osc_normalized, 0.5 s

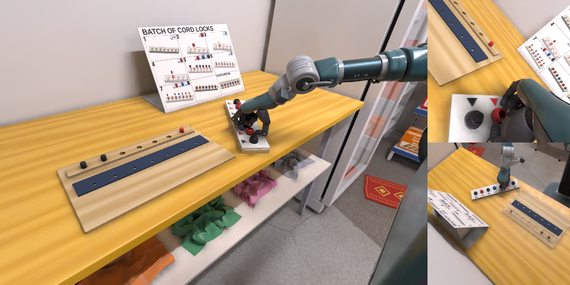R 477 -272 19, 2 0 -100, 96 28 2, 20, tips 17 22 106, 17 71 108, 6 43 74, -10 40 66, -21 39 59. Base. Camera 138 249 367, 57 -62 -53, -71 -70 4

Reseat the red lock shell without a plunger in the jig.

[0.000, 0.000, 0.000, 0.000, 0.000, 0.000, 0.77, 0.010, 0.029, -0.002, 0.005, -0.053, 0.001, 0.000, 0.000, 0.000, 0.000, 0.000, 0.000, 0.000, 0.000, 0.000, 0.000, 0.000, 0.000]
